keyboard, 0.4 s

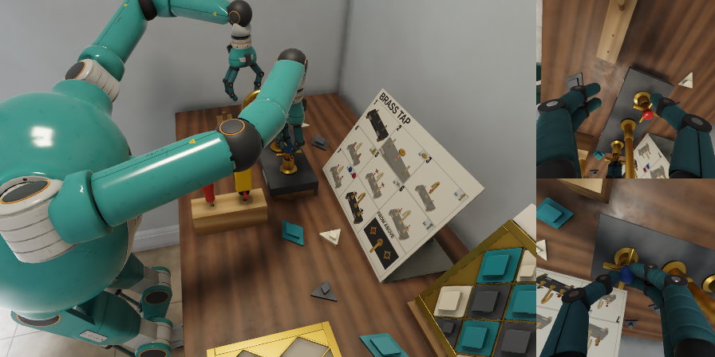R 48 549 772, 0 100 0, -53 0 85, 13, tips 0 -16 146, 12 14 146, -12 14 146. L -85 502 1019, 0 100 0, 85 0 53, 69, tips 0 43 146, 12 -42 147, -12 -42 147. Base. Camera 692, -1 65 76, 100 2 0

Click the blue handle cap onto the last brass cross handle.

R> f3 x13 thumb 0 8 -6 index 0 -7 -4 middle 0 -7 -3
